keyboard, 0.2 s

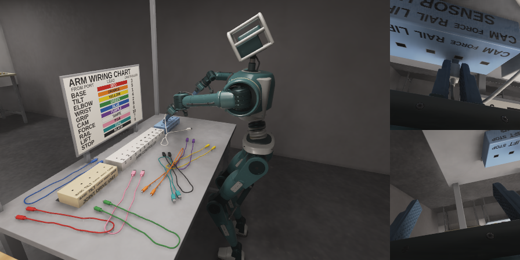R -2 391 1627, -61 76 20, -31 0 -95, 110. L -193 520 1419, -58 79 20, -32 0 -95, 15. Base. Camera 598, 1 39 92, 100 -3 0

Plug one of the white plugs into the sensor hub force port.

L> d2 r1 w1 x15
